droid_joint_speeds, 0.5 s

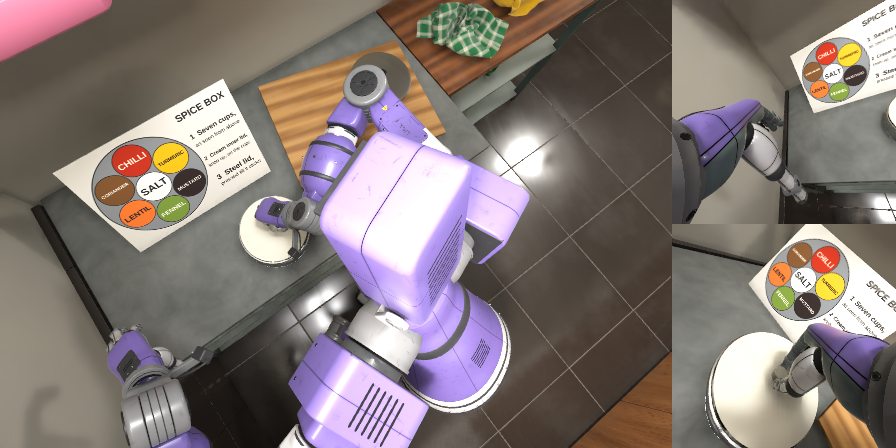R joints 109 31 -104 133 -145 87 -79, 406 -17 94, 0 1 -100, 99 12 0, 6, tips 15 32 125, 15 62 126, 6 45 63, -10 43 57. L joints 48 83 15 134 84 -93 42, 391 317 325, 0 0 -100, -100 0 0, 96, tips 15 12 123, 21 -106 124, 4 -106 125, -13 -107 122. Torso joints 407. Base. Camera 180 131 1060, 9 -24 -97, -84 -54 5

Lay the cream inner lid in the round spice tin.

[-0.03, 0.00, -0.03, -0.02, -0.05, -0.02, 0.01, 1.00, 0.000, 0.000, 0.000, 0.000, 0.000, 0.000, 0.000, 0.000, 0.000, 0.000, 0.000, 0.000, 0.00, 0.00, 0.00, 0.00, 0.00, 0.00, 0.00, 0.00, 0.000, 0.000, 0.000, 0.000, 0.000, 0.000, 0.000, 0.000, 0.000, 0.000, 0.000, 0.000, 0.000, 0.000, 0.000, 0.000]
